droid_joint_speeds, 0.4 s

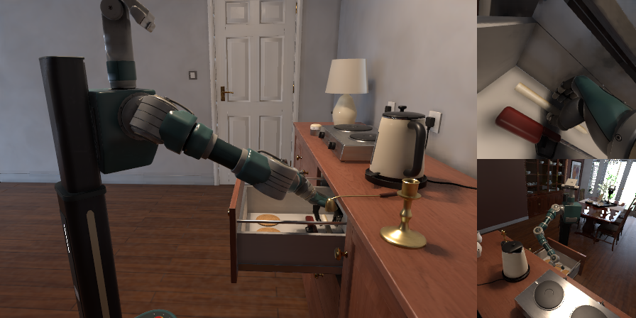R joints 55 36 -77 67 17 -67 93, 674 -291 35, 11 -13 -99, 72 -67 17, 35, tips 15 22 124, 21 72 126, 4 71 125, -12 72 122, -27 74 109. Torso joints 598. Camera -266 -869 590, 62 73 -27, 76 -65 -1

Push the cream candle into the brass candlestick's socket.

[-0.01, -0.07, -0.07, -0.17, 0.02, 0.13, 0.04, 0.64, 0.000, 0.000, 0.000, 0.000, 0.000, 0.000, 0.000, 0.000, 0.000, 0.000, 0.000, 0.000, 0.000, 0.000, 0.000, 0.002]
